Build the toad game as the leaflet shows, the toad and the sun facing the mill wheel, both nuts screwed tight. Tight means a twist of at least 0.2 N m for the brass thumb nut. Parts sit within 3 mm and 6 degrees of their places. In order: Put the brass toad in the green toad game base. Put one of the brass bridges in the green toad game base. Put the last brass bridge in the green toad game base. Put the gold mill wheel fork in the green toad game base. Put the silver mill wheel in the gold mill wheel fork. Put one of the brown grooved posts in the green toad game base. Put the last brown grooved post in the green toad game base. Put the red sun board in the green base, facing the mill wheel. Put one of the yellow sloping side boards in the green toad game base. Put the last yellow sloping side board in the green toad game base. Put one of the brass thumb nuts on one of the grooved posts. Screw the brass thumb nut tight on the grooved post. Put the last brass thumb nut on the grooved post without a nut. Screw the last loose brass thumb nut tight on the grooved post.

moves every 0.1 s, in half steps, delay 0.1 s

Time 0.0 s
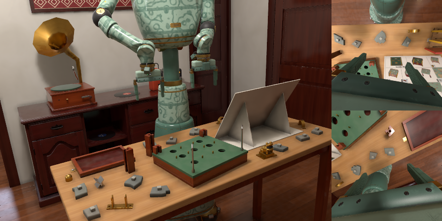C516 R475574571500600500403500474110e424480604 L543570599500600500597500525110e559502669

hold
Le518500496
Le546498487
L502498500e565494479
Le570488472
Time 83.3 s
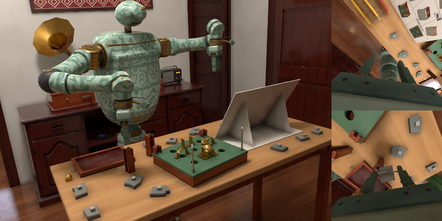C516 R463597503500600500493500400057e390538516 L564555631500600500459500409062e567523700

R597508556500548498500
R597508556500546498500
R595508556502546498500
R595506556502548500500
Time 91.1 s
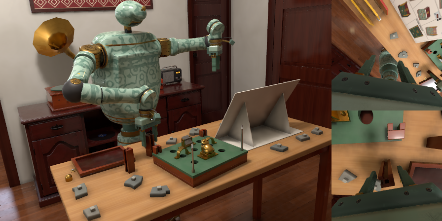C516 R473619542500600500431500428058e407548517 L564555631500600500459500409062e567523700

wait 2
R500498500500500500460
R500498500500500500460
R500500500500500500460
R498500500500500500471
hold
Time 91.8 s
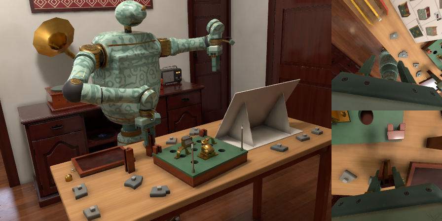C516 R473619542500600500431500428029e407548517 L564555631500600500459500409062e567523700

hold
R500486500
R500464500
R500434500
R500410500
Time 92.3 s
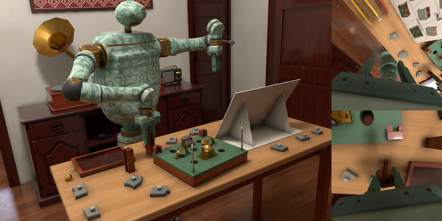C516 R473612542501600500431500428029e407544516 L564555631500600500459500409062e567523700

R503400485
R508402461
R512418434
R515442411
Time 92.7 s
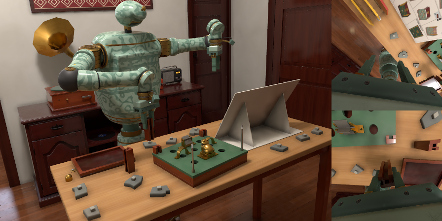C516 R474594537501600500431500428029e405533514 L564555631500600500459500409062e567523700

R518460399
R520466397
R517472412498500500500
R513478431
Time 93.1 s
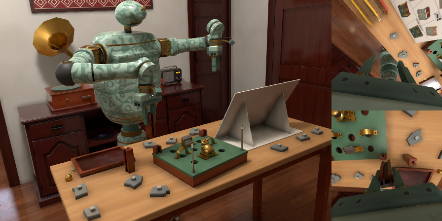C516 R478585516500600501431501428029e406529514 L564555631500600500459500409062e567523700

R507488459
R504494483
hold
R500498500
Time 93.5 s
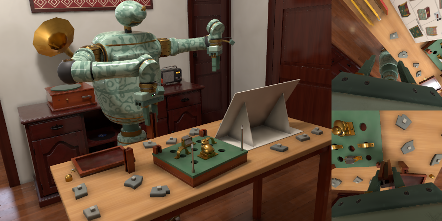C516 R479583509500600500431500428029e407529514 L564555631500600500459500409062e567523700

hold
B501501500
B505505500
B510510499
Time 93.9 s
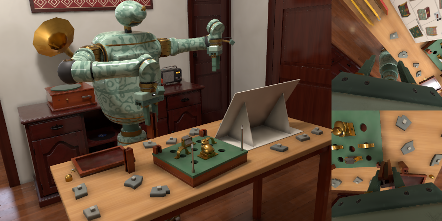C516 R480583508501600500431500428029e409529514 L565555631500600500459500409062e568523700

B515515499
B519519499
B522522499
B524523499
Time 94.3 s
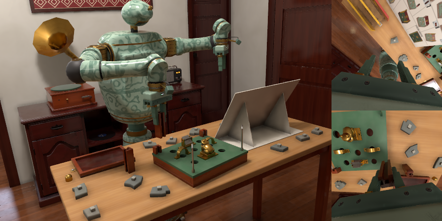C516 R491583508500600500431500428029e419529514 L576555631500600500459500409062e579523700

B525524499
B524523499
B521521499
B517517499
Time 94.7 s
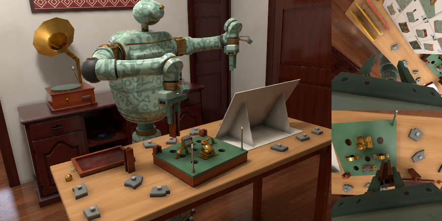C516 R505583508500600500430500428029e432529513 L591556630500600500459500409062e593523699

B513513499
B508507500
hold
hold
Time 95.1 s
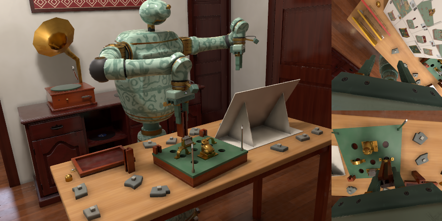C516 R509583507500600500430500428029e437529513 L595556630500600500459500409062e598523699

hold
hold
hold
hold
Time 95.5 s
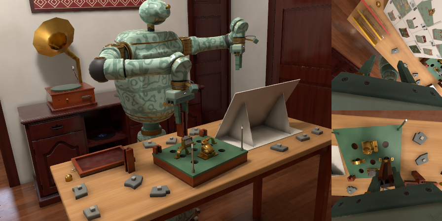C516 R509583507500600500430500428029e437529513 L594555630500600500459500409062e598523699

hold
R500478498500498500500
R501458496500494500500
R503456485500482500500
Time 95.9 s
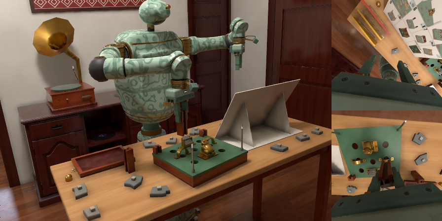C516 R509578507501600500433500426029e437527513 L594555630500600500459500409062e598523699

R505470476500468500500
R506482464500456500500
R508488455500446500500
R508492453498442500500
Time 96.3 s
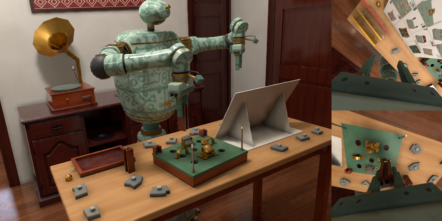C516 R510574498501600501462501408029e440526513 L594555630500600500459500409062e598523699

R510492453498442500500
R510492453498440500500
R510492453500440500500
R509492451498440500500
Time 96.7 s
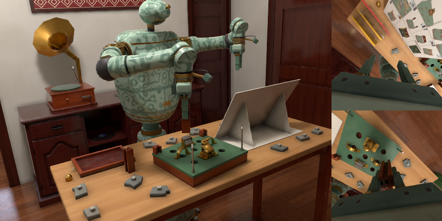C516 R512573490500600501499501400029e445528513 L594555630500600500459500409062e598523699

R509492451498442500500
R510492453498442500500
R508492455500442500500
R508496461498450500500
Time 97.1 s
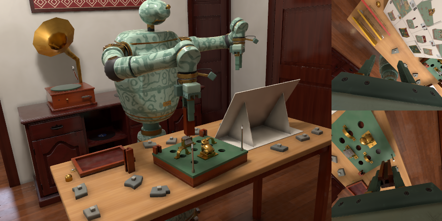C516 R514571479500600501541501409029e453529515 L594555630500600500459500409062e598523699

R505504468498462498500
R503518479498476498500
R502526489498488500500
R499520496
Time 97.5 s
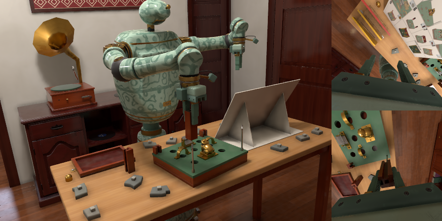C516 R515575475500600500558500418029e457531516 L594555630500600500459500409062e598523699

R500508500500498500500
hold
hold
hold
R498500502500500498500
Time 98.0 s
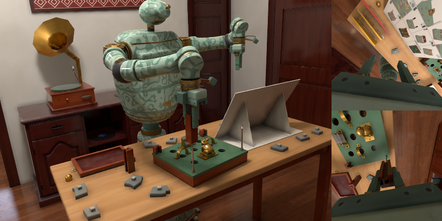C516 R515576474500600500559500419029e457532516 L594555630500600500459500409062e598523699

R498504502
R498508502502498498500
R500510502
R498510500
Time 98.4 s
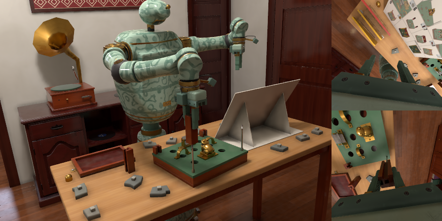C516 R515577475501600501559500420029e457533516 L594555630500600500459500409062e598523699

R498508500
R498508500
R500508502
R500506502
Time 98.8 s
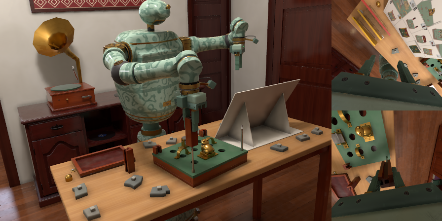C516 R515580475501600501559500420029e456534516 L594555630500600500459500409062e598523699

hold
hold
hold
R498518500
R498540500
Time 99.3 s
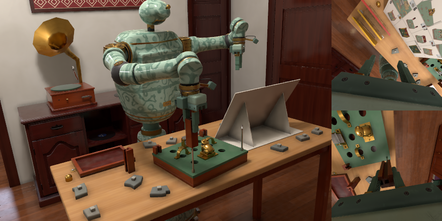C516 R515581475501600501559500420029e456535516 L594555630500600500459500409062e598523699

R500552500
R500554500
R498556502
R498554502
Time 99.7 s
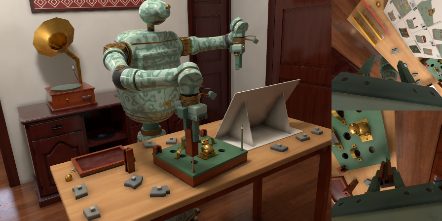C516 R515591475501600501559500420029e457540517 L594555630500600500459500409062e598523699

R500550502
R500544502
R500524500
hold
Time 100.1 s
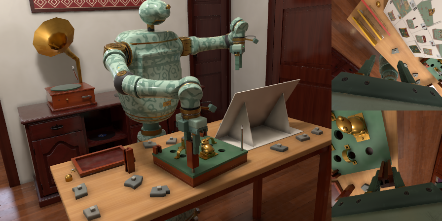C516 R515602475501600501559500420029e458545519 L594555630500600500459500409062e598523699

hold
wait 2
R500500500
R500504500
R500508500498500500500
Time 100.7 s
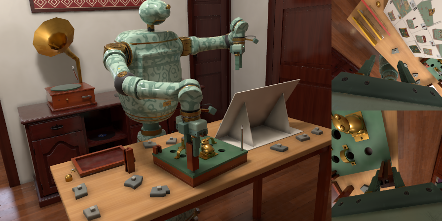C516 R515602475501600501559500420029e458545519 L594555630500600500459500409062e598523699

R500510500
R500510500
R498510500
R498510500
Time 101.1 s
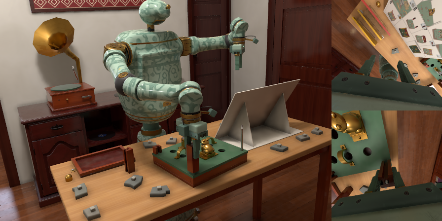C516 R515604475501600500559500420029e458546519 L594555630500600500459500409062e598523699

R498510500
R500508500
hold
hold
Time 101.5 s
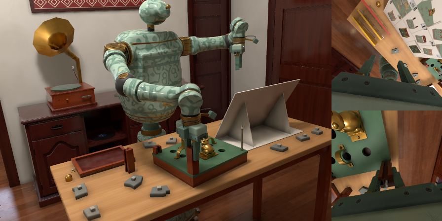C516 R515606475501600500559500420029e459546520 L594555630500600500459500409062e598523699

hold
R500500500
hold
hold
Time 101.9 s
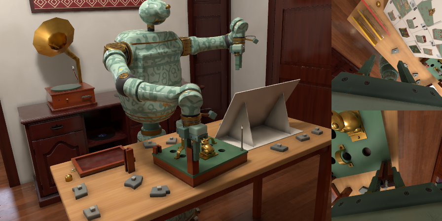C516 R515606474501600500559500420029e459546520 L594555630500600500459500409062e598523699

hold
R500500500500500500517
hold
hold
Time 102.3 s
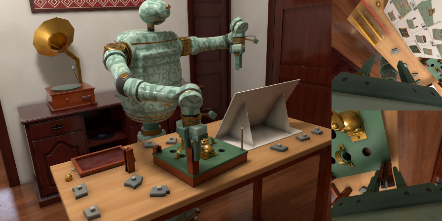C516 R515606474501600500559500420046e459546520 L594555630500600500459500409062e598523699

hold
R498498500
R498486500
R498466502
R500448502
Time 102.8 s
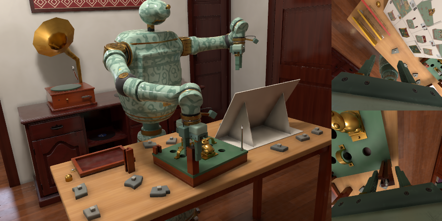C516 R515602475501600500559500420046e458545519 L594555630500600500459500409062e598523699

R500438500
R494440501
R487448507500500500512
R467466518
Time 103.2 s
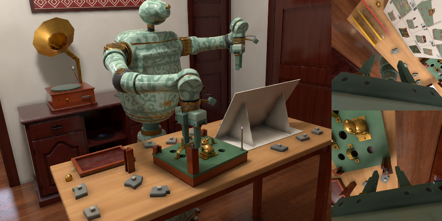C516 R514590476501600500559499420046e455541517 L594555630500600500459500409062e598523699

R441486530500498500500
R417498541
R404502548502496502500
R399502554502496502500
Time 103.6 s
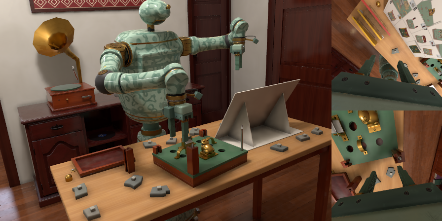C516 R497589484501600499561499421058e434541515 L594555630500600500459500409062e598523699

R400502556502496502500
R397502554502496502500
R397502554502496502500
R397502554502496502500
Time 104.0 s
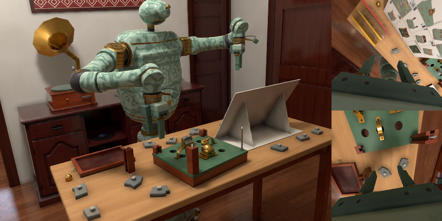C516 R476590496500600499563499423058e410538519 L594555630500600500459500409062e598523699

R397500554502496500500
R405502550502496500500
R418506543
R444522531502498502500
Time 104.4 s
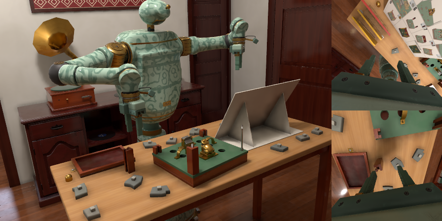C516 R457591505501600499565499424058e390529528 L594555630500600500459500409062e598523699

R469546517
R487556507
R497552503
R498534500
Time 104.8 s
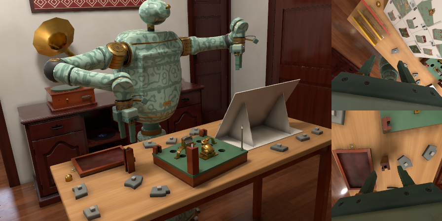C516 R455601507500600500565500424058e388529529 L594555630500600500459500409062e598523699

R498514500
hold
hold
hold
R497522505
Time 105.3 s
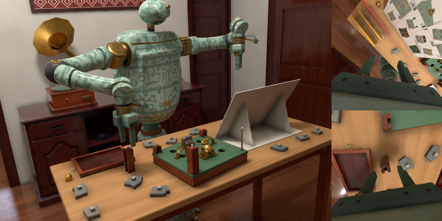C516 R455602507500600500565500424058e389530529 L594555630500600500459500409062e598523699

R494546508
R495562505
R498564502
R500552502
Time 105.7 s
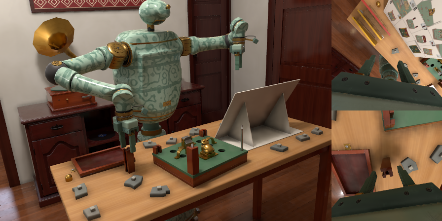C516 R454612508500600500565500424058e390534529 L594555630500600500459500409062e598523699

R498534500500500500500
R498516500
hold
hold
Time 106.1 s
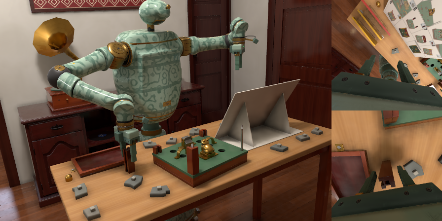C516 R454619508500600500565500424058e391536528 L594555630500600500459500409062e598523699

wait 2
R500500500500500500460
R500500500500500500460
R500500502500500500460
R500500502500500500490
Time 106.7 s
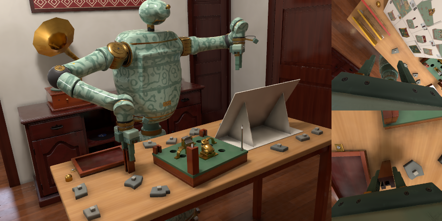C516 R454619508500600500565500424029e391536528 L594555630500600500459500409062e598523699

R500486500500500500490
R500464500500500500490
R502446489
R504438472
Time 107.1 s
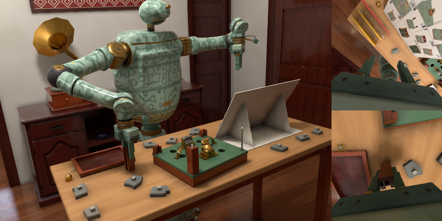C516 R454613507500600500565500424029e390533529 L594555630500600500459500409062e598523699

R509432451
R514428433
R516424425
R515424423
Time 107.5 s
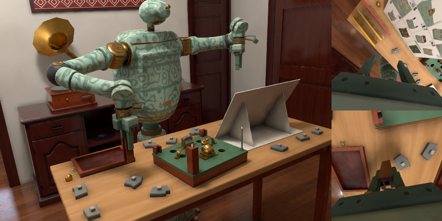C516 R457598494500600500565500424029e393533526 L594555630500600500459500409062e598523699

R515424423e541498474
R515426423
R515424423
R515424423
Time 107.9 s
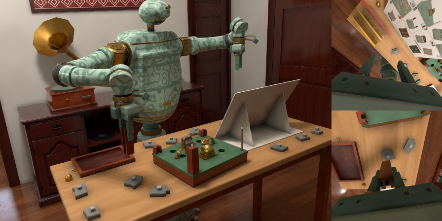C516 R459584480500600501565500424029e402532521 L594555630500600500459500409062e598523699

R516424425
R516428427
R514438437
R510454453
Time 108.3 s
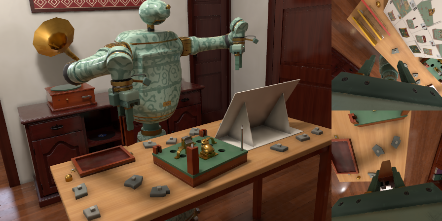C516 R463568464501600501565500424029e417529515 L594555630500600500459500409062e598523699

R504472472
R501486487
hold
hold
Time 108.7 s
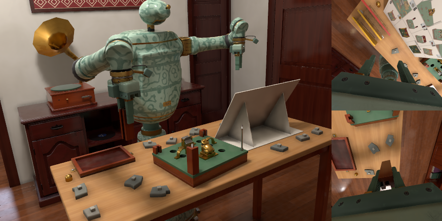C516 R464563459500600500565500424029e421528514 L594555630500600500459500409062e598523699

hold
B501503501
B502510505
B504521510
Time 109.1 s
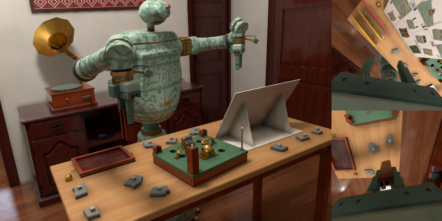C516 R466564460501600500566500425029e423528515 L595555631500600500459500409062e599523700

B506533516
B508544520
B509552524
B510558527
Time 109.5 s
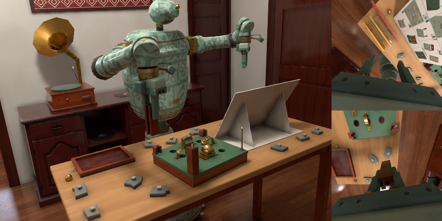C516 R491563470500600500570500428029e445528523 L611555648500600500464500407062e610523717

B511564530
B511567531
B511568531
B511565530
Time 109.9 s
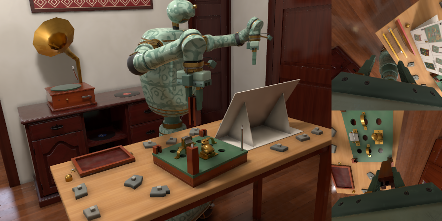C516 R534563492500600500577500436029e479528537 L636556681500600500474500403062e626523746

B511560528
B510554526
B508546522
B506537517
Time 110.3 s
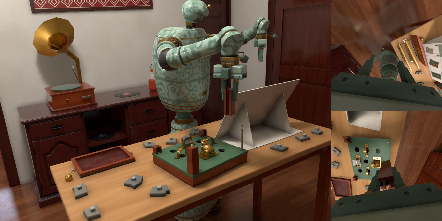C516 R560563507500600500581500441029e506528551 L649556703500600500480500402062e637523771

B504525511
B503513506
hold
hold
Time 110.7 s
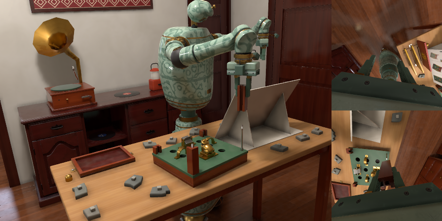C516 R569563513500600500582500443029e514528556 L654555711500600500482500402062e640523778

hold
hold
hold
hold
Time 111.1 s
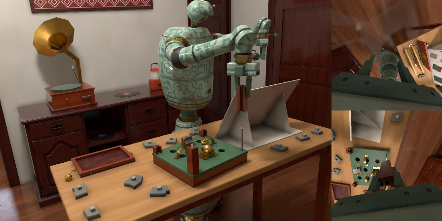C516 R569563513500600500582500443029e514528556 L653555711500600500482500402062e640523778

hold
hold
hold
R500506502500510500500
R500514502500520500500
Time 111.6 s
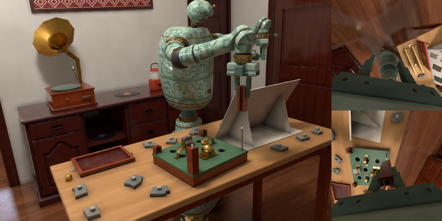C516 R569563513500600500582500442029e514528556 L653555710500600500482500402062e640523778

R500522502500530500500
R501528504500536500500
R501532504500534500500
R500532502500526500500
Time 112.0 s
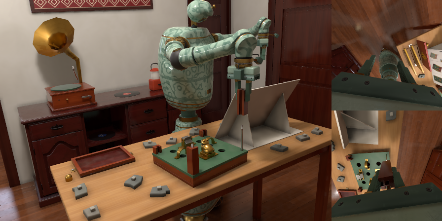C516 R569570514500600500565500424029e513530556 L653555710500600500482500402062e640523778

R500532502500516500500
R500530502500508500500
R500518500
R500506500
